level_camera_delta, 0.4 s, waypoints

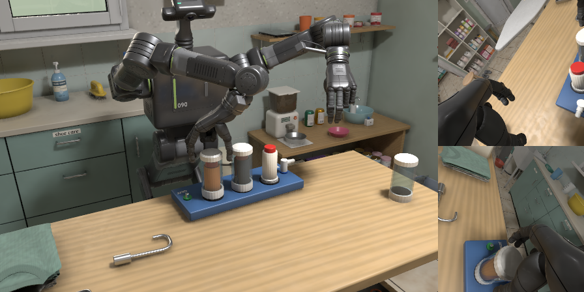R -35 426 953, 0 100 0, -98 0 18, 80, tips 15 -1 124, 24 94 126, 6 94 126, -10 40 66, -21 39 59. L 300 363 1068, 0 100 0, 10 0 99, 60, tips 15 -10 124, 23 -84 126, 6 -84 125, -10 -40 66, -21 -39 60. Camera 576, -1 39 92, 100 3 0

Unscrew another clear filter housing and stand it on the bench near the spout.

R501510500500511500498t500502500i500499500m500498500r500500500l500500500 L500500500500500500501t500501500i500500500m500500500r499500500l500500500
